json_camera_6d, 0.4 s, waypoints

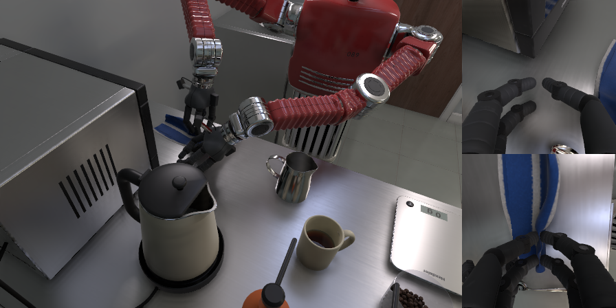R -98 -71 903, -14 81 57, 55 -41 73, 0, tips 18 -6 147, 18 8 147, -18 7 147, -18 -7 148. L -121 22 812, -76 46 46, 5 -66 75, 7, tips 18 11 146, 18 -12 146, -18 -11 147, -18 74 147. Camera 609, 4 -72 -69
{"right": {"position": [-0.098, -0.071, 0.903], "rotation": [-0.823, -0.416, 0.387, 0.550, -0.414, 0.725], "gripper": 0.000, "thumb": [0.018, -0.006, 0.147], "index": [0.018, 0.008, 0.147], "middle": [-0.018, 0.007, 0.147], "ring": [-0.018, -0.007, 0.148]}, "left": {"position": [-0.121, 0.022, 0.812], "rotation": [-0.649, -0.590, -0.480, 0.050, -0.663, 0.747], "gripper": 0.007, "thumb": [0.018, 0.011, 0.146], "index": [0.018, -0.012, 0.146], "middle": [-0.018, -0.011, 0.147], "ring": [-0.018, 0.074, 0.147]}}

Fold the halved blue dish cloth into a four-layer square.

{"right": {"position": [-0.097, -0.068, 0.909], "rotation": [-0.823, -0.416, 0.387, 0.551, -0.419, 0.722], "gripper": 0.000, "thumb": [0.018, 0.030, 0.120], "index": [0.018, -0.040, 0.106], "middle": [-0.018, -0.040, 0.107], "ring": [-0.018, 0.041, 0.106]}, "left": {"position": [-0.122, 0.024, 0.814], "rotation": [-0.650, -0.594, -0.474, 0.050, -0.656, 0.753], "gripper": 0.007, "thumb": [0.018, 0.011, 0.146], "index": [0.018, -0.012, 0.146], "middle": [-0.018, -0.011, 0.147], "ring": [-0.018, 0.073, 0.147]}}
